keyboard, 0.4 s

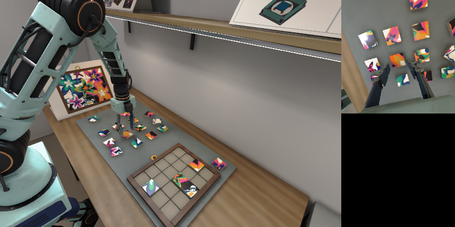R -194 539 640, 1 100 -1, 67 0 74, 58. Base. Camera 598, 3 56 83, 100 -6 0

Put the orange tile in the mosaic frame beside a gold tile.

> a4 f7 w3
